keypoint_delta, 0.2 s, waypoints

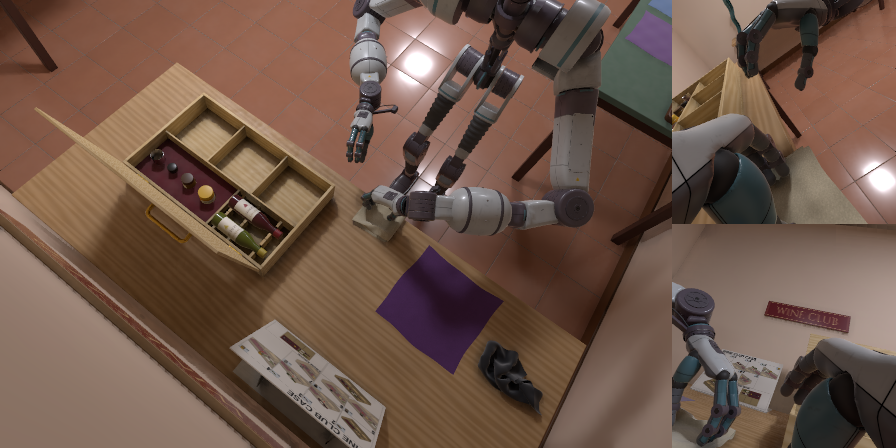R 182 1289 818, -9 56 -83, -37 -79 -49, 75, tips 21 10 153, 30 105 155, 5 106 154. L 265 1355 650, -1 100 1, 79 1 -61, 58, tips 21 -19 153, 30 -97 155, 6 -97 155. Base. Camera 2197, 7 91 40, 100 -8 0

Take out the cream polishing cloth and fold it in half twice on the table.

R500500500501504502498497497t500500500m500500500 L510503513504500499497500504t501500500i500500500m499499500 B500500500
